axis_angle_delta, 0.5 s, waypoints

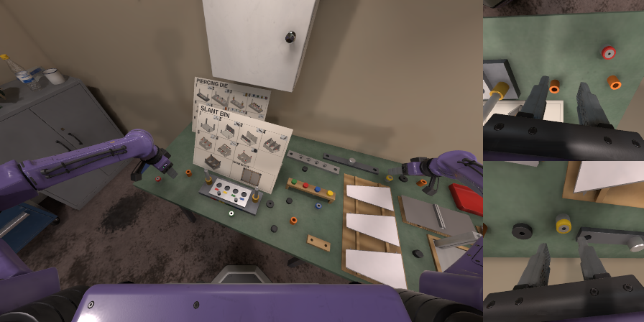R 539 -704 65, 47 -2 -88, 4 100 0, 44. L 513 304 105, 16 -7 -98, 57 82 3, 44. Base. Head 0 52. Camera 125 0 673, 62 0 -79, 0 -100 0

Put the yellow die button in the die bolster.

right position: 0.0 0.0 0.0
left position: 1.6 8.6 -4.4; rotation: 0.38 0.71 -0.59 12.3
